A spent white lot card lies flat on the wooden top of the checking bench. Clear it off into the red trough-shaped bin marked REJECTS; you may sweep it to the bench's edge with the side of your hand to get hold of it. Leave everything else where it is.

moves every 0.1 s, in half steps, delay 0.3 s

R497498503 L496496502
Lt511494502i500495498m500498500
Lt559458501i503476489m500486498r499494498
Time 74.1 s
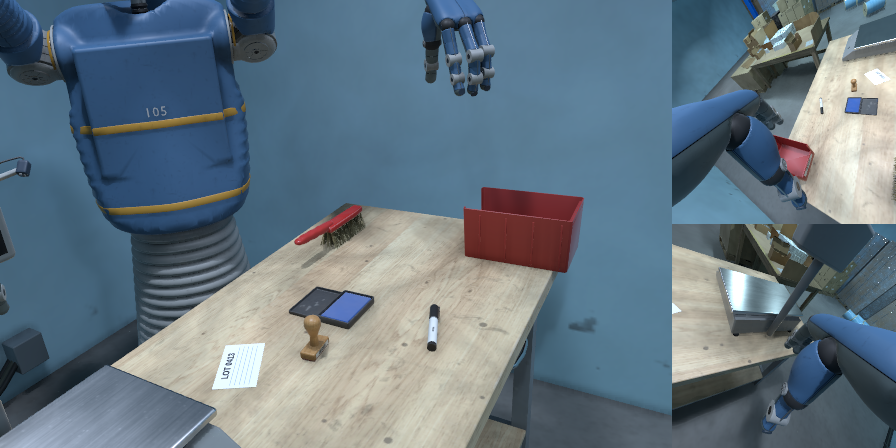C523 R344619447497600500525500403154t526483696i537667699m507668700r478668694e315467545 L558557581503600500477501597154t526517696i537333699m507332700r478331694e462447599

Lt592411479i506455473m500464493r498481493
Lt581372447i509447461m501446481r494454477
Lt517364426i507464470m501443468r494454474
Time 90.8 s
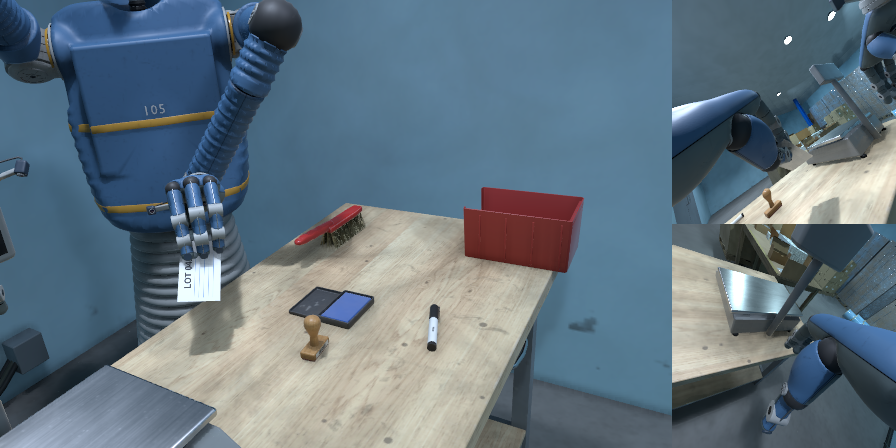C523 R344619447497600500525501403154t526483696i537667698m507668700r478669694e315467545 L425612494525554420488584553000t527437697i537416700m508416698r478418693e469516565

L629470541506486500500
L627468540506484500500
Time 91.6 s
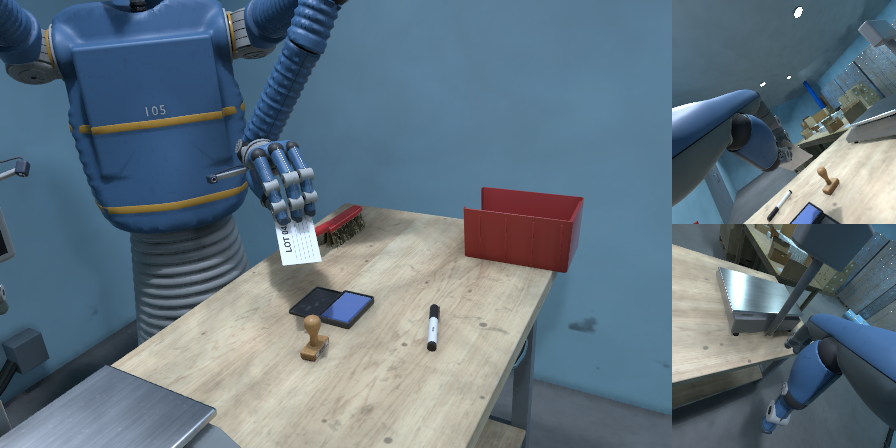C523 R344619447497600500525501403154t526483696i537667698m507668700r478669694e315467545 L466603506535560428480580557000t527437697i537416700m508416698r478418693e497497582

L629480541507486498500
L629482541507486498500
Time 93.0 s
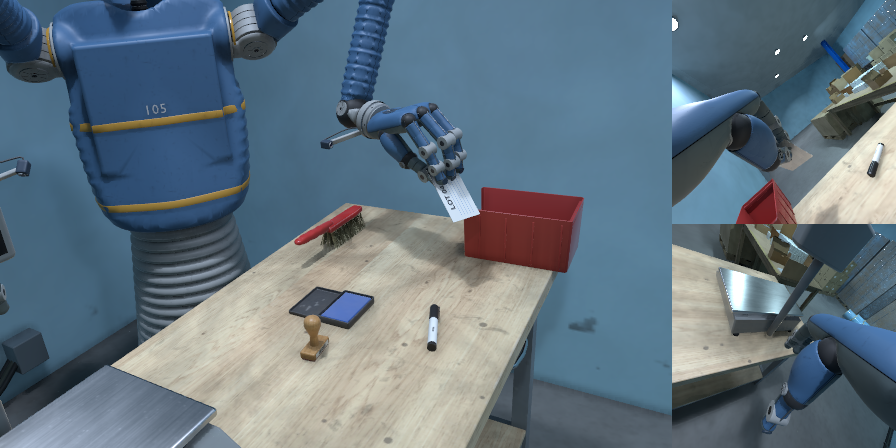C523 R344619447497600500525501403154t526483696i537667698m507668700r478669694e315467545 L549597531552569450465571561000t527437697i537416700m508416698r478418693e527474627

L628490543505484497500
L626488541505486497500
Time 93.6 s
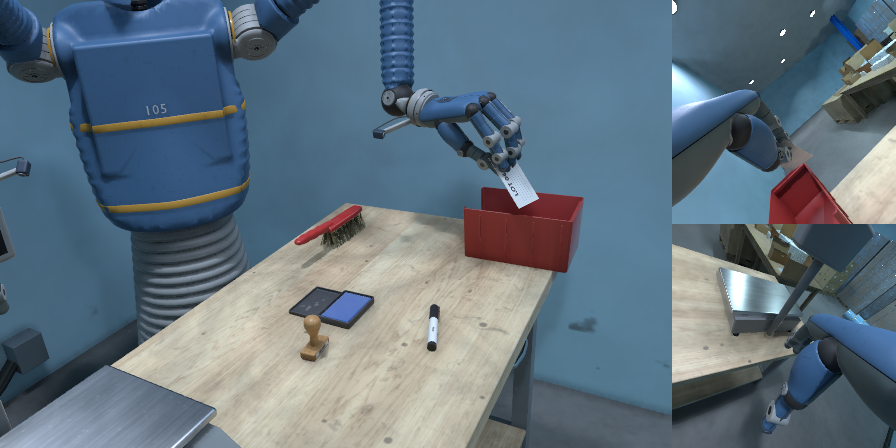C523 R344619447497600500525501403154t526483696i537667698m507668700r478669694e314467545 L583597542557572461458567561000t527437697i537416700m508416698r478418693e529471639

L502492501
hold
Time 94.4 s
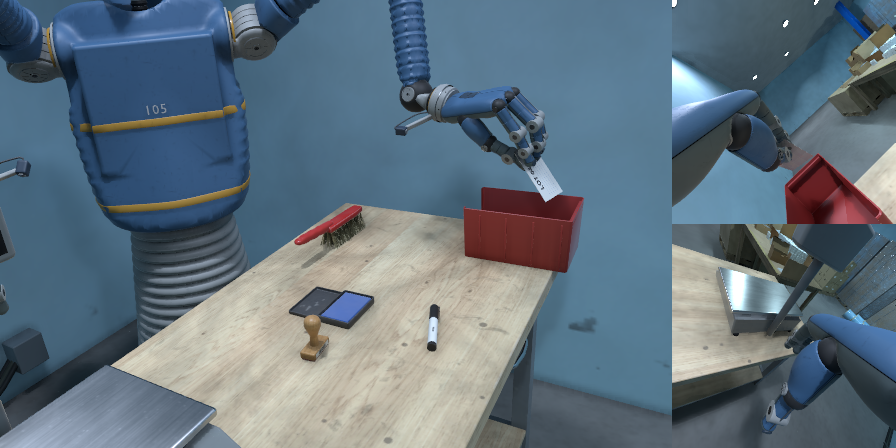C523 R344619447497600500525501403154t526483696i537667698m507668700r478669694e314467545 L595596546560572465455566560000t527437697i537416700m508416698r478418693e530471641

hold
hold
hold
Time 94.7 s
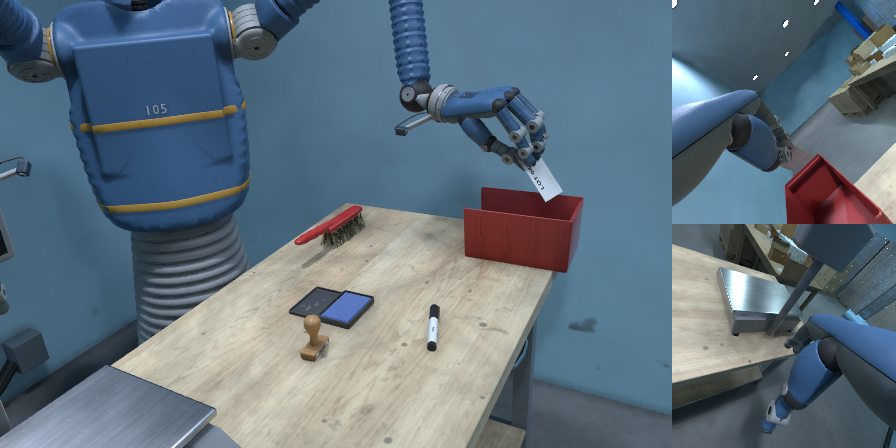C523 R344619448497600500525501403154t526483696i537667698m507668700r478669694e314467545 L595596546560572465455566560000t527437697i537416700m508416698r478418693e530471641

L500534503501500498500
L505574504
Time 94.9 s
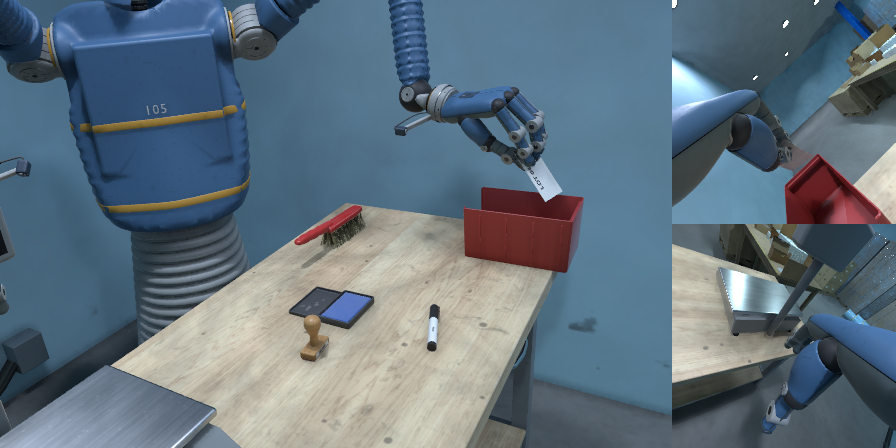C523 R344619447497600500525501403154t526483696i537667698m507668700r478669694e314467545 L595596546560572465455567560000t527437697i537416700m508416698r478418693e530471640

L505610504t502482494i499514494m500503498
L506618502500500500500e538614459
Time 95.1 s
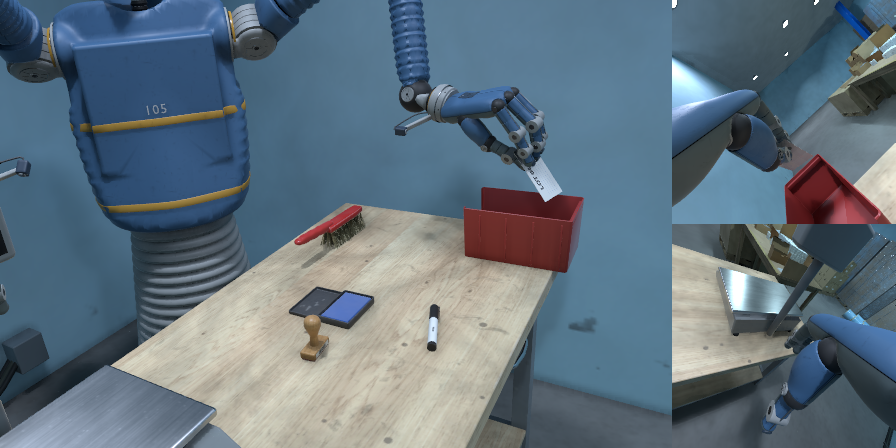C523 R344619447497600500525501403154t526483696i537667698m507668700r478669694e314467545 L595596546560572465455567560000t527437697i537416700m508416698r478418693e530471640

L502616504e533614462
L499610504e527612463
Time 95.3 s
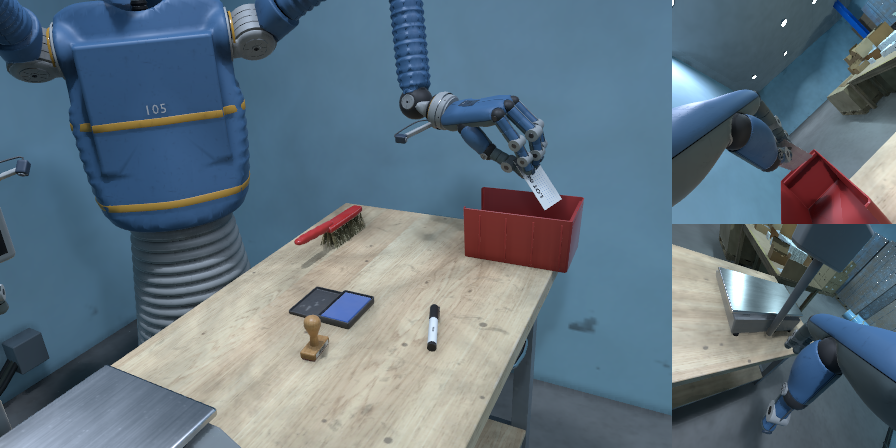C523 R344618448497600500525500403154t526483696i537667698m507668700r478669694e315467545 L596603546560572466456566560000t527437697i537416700m508416698r478418693e531474638

L496594505e518598465
L496574505
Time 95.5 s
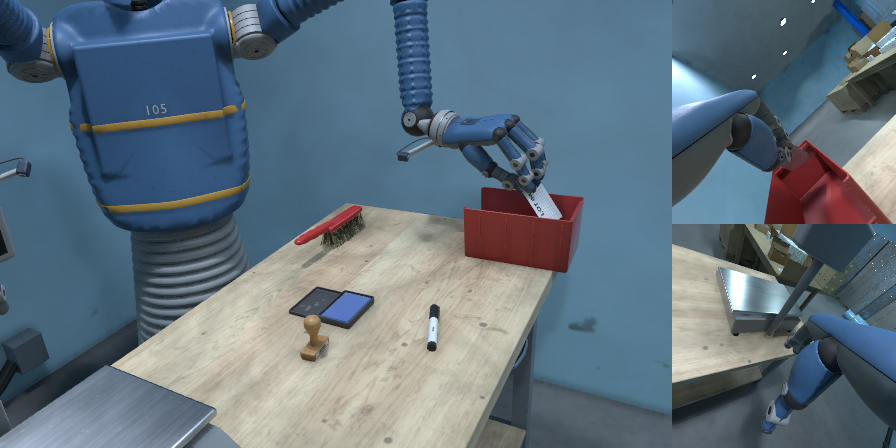C523 R344619447496600500525500403154t526483696i537667698m507668700r478669694e315467545 L596611546561572466456566560000t527437697i536416700m507416698r478418693e535483635

L496548505
L496524505
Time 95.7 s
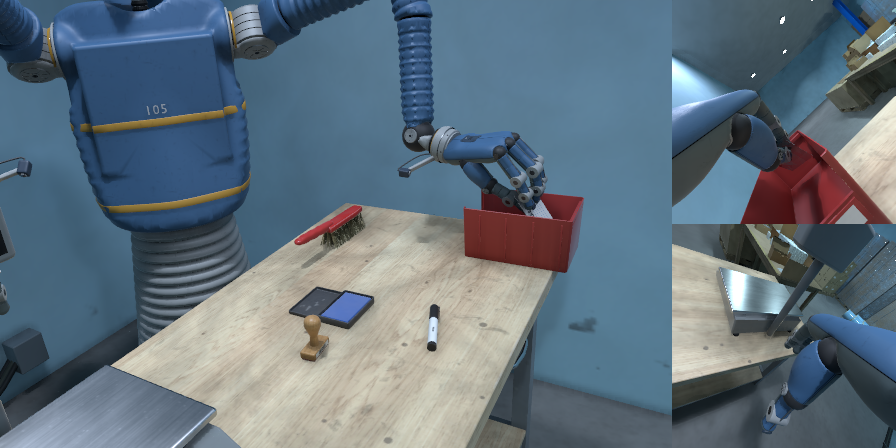C523 R344619447496600500525501403154t526483696i537667698m507668700r478669694e315467545 L597624546561572466455566560000t527437697i536416699m507416698r478418693e537492632

L497506503
hold
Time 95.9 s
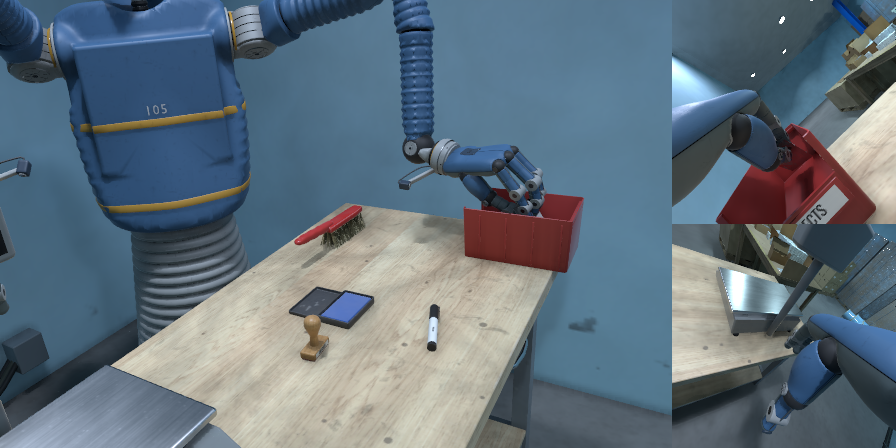C523 R344619448496600500525501403154t526483696i537667698m507668700r478669694e315467545 L596630546561572466455566560000t527437697i536416699m507416698r478418693e538499630

hold
hold
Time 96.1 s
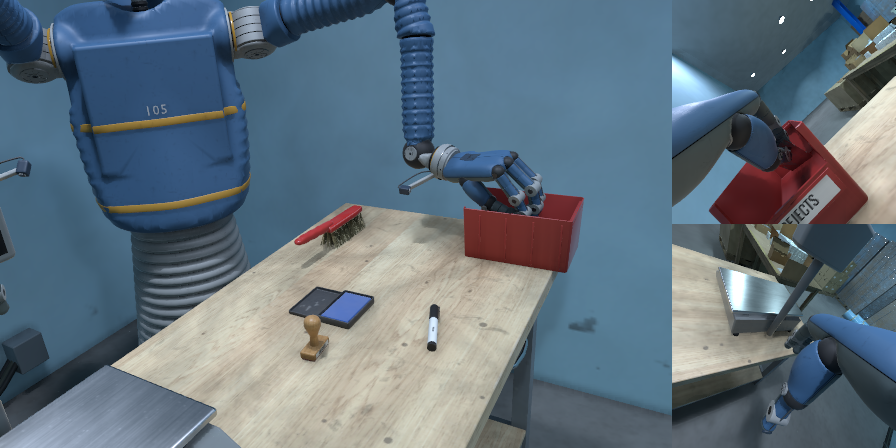C523 R344619447497600500525501403154t526483696i537667698m507668700r478669694e314467545 L596633546561572466456566560000t527437697i536416699m507416698r478418693e539502629

L497494503t501486495i500511496m500502499
L497490503t500495499i500504499m500501500r500501500
L497486503t500501500i500499500m500499500r500499500
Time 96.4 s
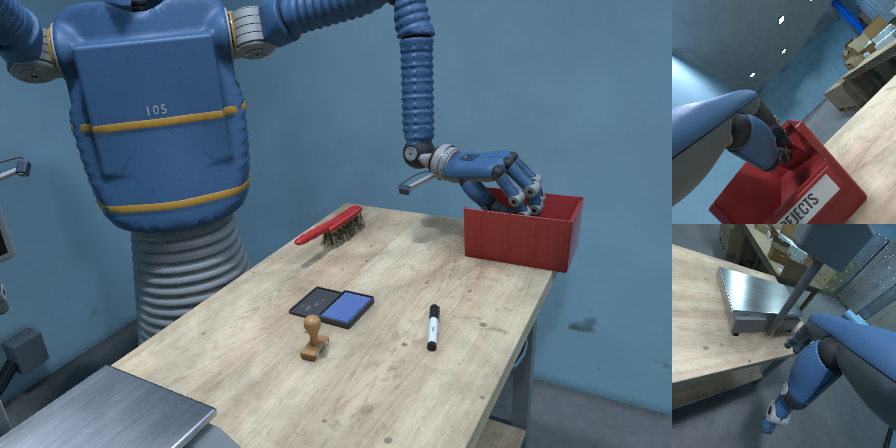C523 R344619448497600500525501403154t526483696i537667698m507668700r478669694e314467545 L596633546560572466455566560000t527437697i536416699m507416698r478418693e539502629

L497482503t500502500i500498500m500498500r500497500
L496470502t500503500i500496500m500496500r500496500
L496454502t500504500i500495500m500495500r500495500
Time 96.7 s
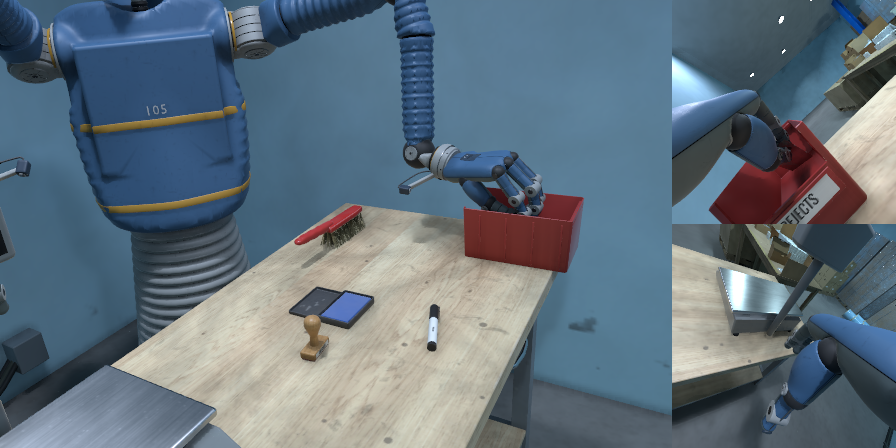C523 R344619447497600500525501403154t526483696i537667698m507668700r478669694e314467545 L596633546560572466455566560000t527437697i536415700m507416698r478418693e539502629

L497424503t500513500i500488499m500487501r501490499
L499396504t500504500i500495500m500495501r500491500
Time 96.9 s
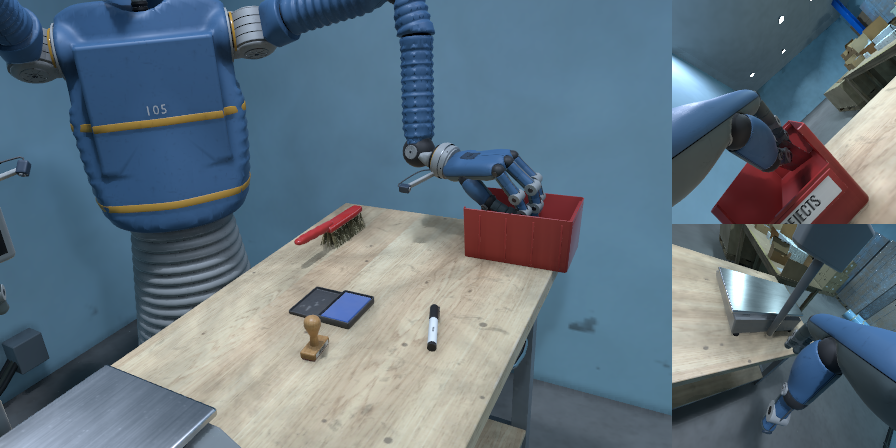C523 R344619447497600500525501403154t526483696i537667698m507668700r478669694e314467545 L596632546560572466455566560000t527439698i536414700m507415698r478417693e539501630

L494374513t500509500i500489500m500489501r500488500e478402537
L487364521t500514500i500485500m500485500r500482501e470394540
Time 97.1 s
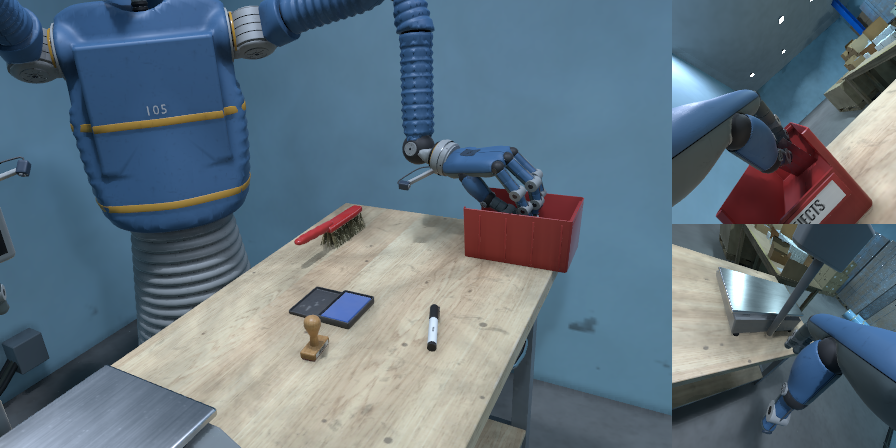C523 R344619447497600500525501403154t526483696i537667698m507668700r478669694e314467545 L596629547560572466455566561003t526441698i536412700m507412698r478414693e538499631

L479372527t500523500i500479500m500481500r500475501e466398539
L476386527t500527500i501476500m500477500r500482501e464410529
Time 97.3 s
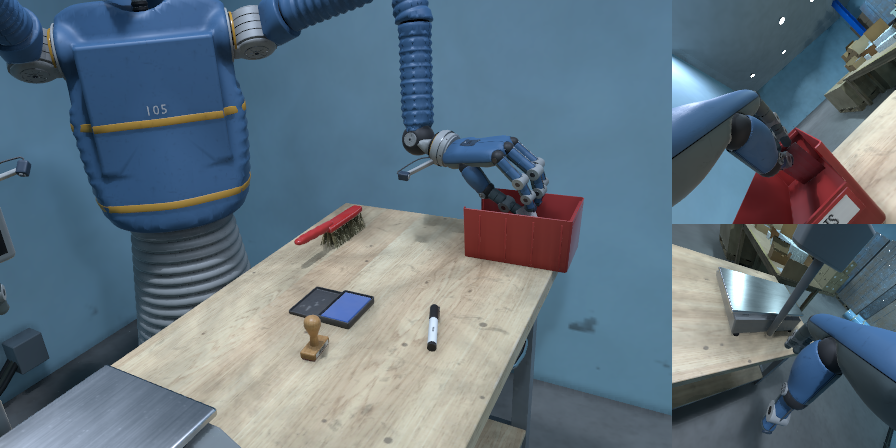C523 R344619447497600500525501403154t526483696i537667698m507668700r478669694e314467545 L596622547560572465456566561018t526448698i536405699m507405699r479407692e537492633

L482426521t500518500i501481500m500482500r500481500e474444514
L491460511t500509500m500487500e486478501
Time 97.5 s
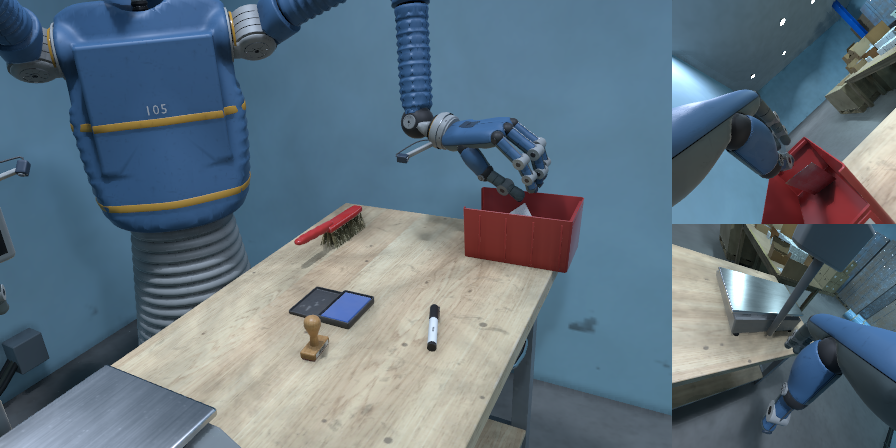C523 R344619447497600500525501403154t526483696i537667698m507668700r478669694e314467544 L595611548560572465455566561028t526453698i536398699m507399699r478399693e535482638

Li500496500
hold
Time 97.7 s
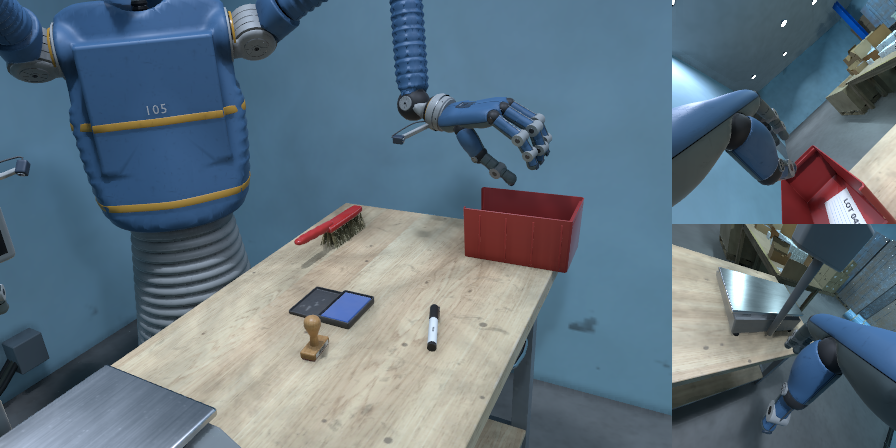C523 R344618448497600500525501403154t526483696i537667698m507668700r478669694e314467544 L593600550560572465455566561059t526469698i537383700m507385699r478383694e532473642

hold
hold
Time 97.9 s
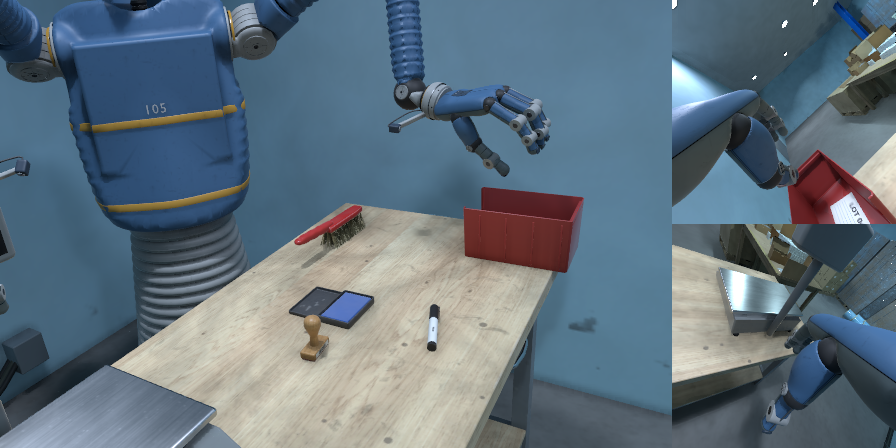C523 R344618448497600500525501403154t526483696i537667698m507668700r478669694e314467544 L592596551560572465455566561078t526478698i537373699m507374699r478373694e530469643

hold
hold
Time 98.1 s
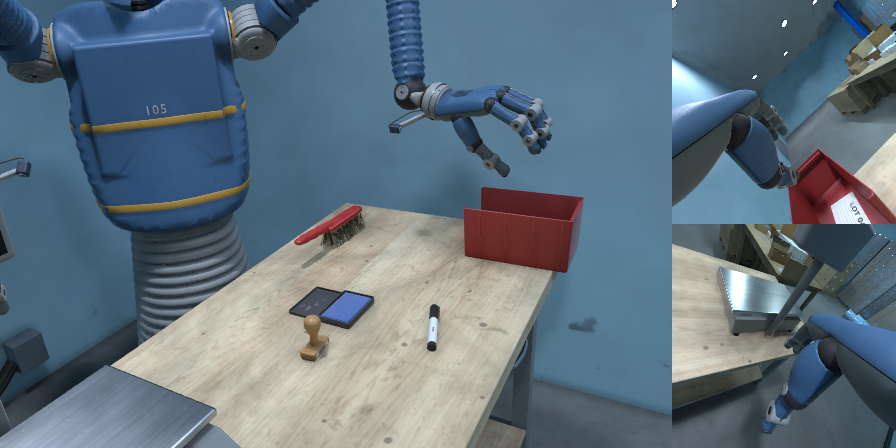C523 R344619448497600500525501403154t526483696i537667698m507668700r478669694e315467545 L592596551560572466455566561080t526478698i537372700m507372699r478371694e530469643

L496494502
L496494502
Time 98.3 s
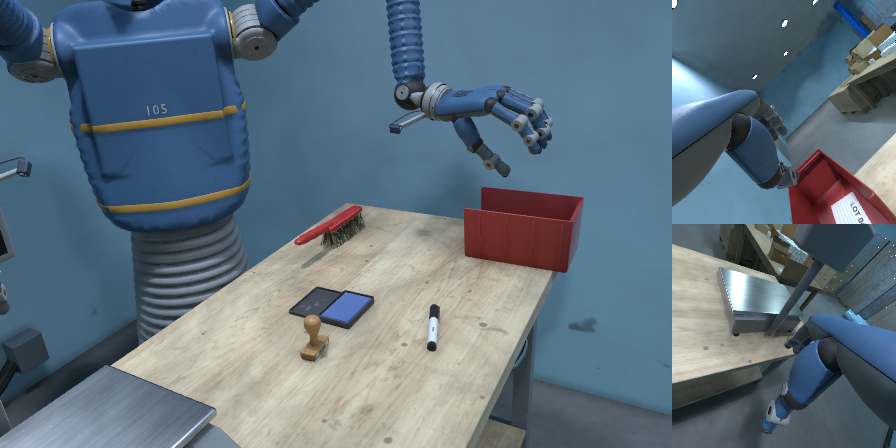C523 R345619447496600500525501403154t526483696i537667698m507668700r478669694e315467545 L593596551560572466455566561080t526478698i537372700m507372699r478371694e530469643

hold
L496494502
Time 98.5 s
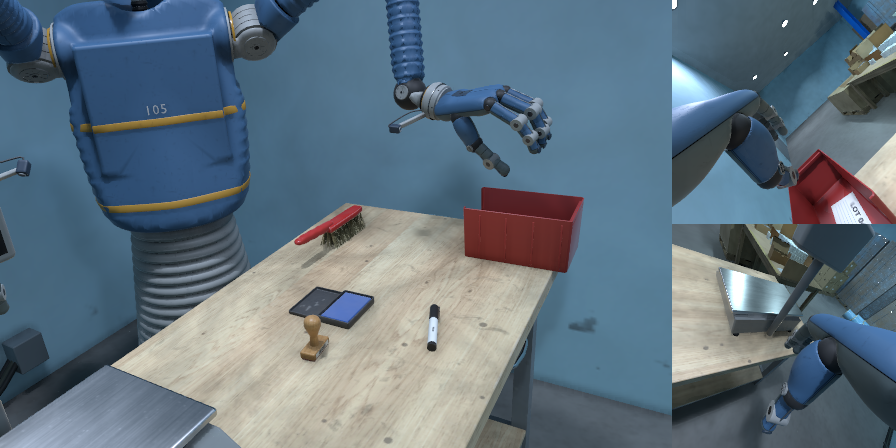C523 R344618448497600500525501403154t526483696i537667698m507668700r478669694e314467545 L592596551560572466455566560080t526478698i537372700m507372699r478371694e530469643

hold
hold
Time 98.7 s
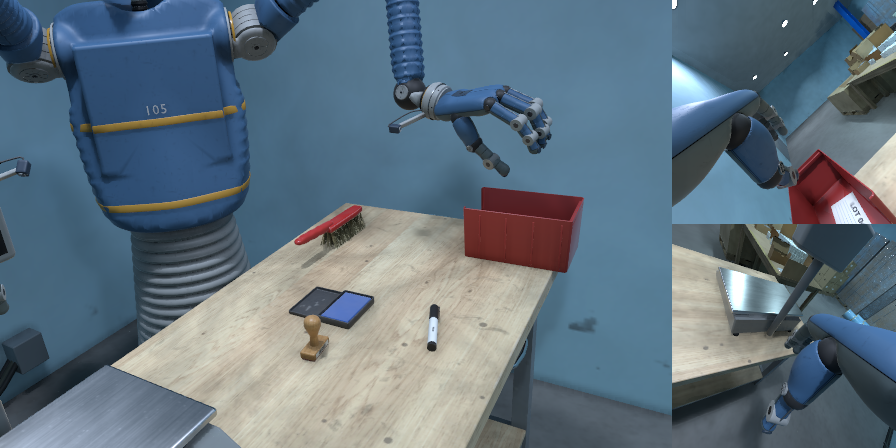C523 R344619447497600500525501403154t526483696i537667698m507668700r478669694e314467545 L592596551560572466455566560080t526478698i537372700m507372699r478371694e530469643

hold
hold
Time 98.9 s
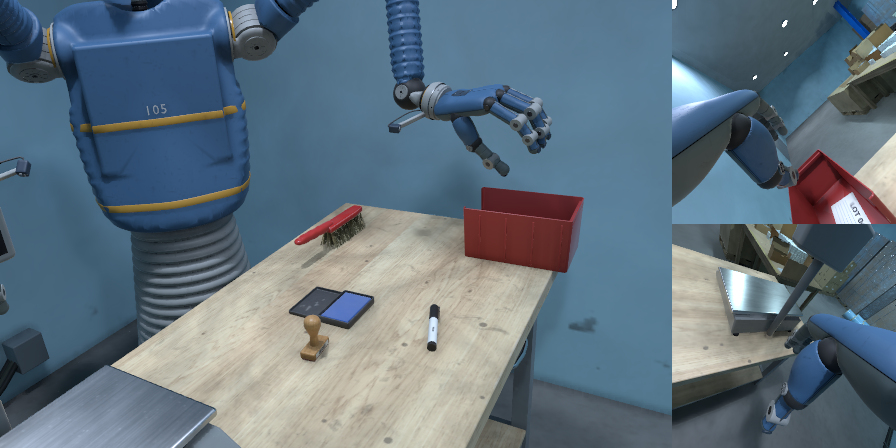C523 R344619447497600500525501403154t526483696i537667698m507668700r478669694e314467545 L592596551560572466455566561080t526478698i537372700m507372699r478371694e529469643

hold
hold
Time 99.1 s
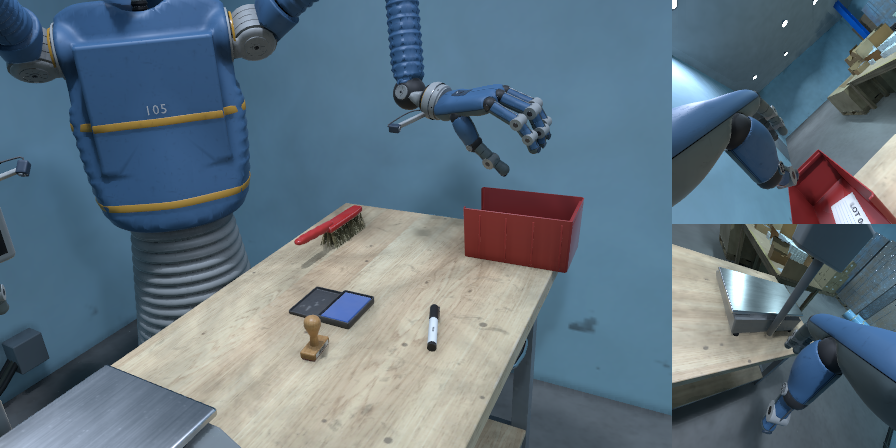C523 R344619447497600500525501403154t526483696i537667698m507668700r478669694e314467545 L592596551560572466455566560080t526478698i537372700m507372699r478371694e529469643

done
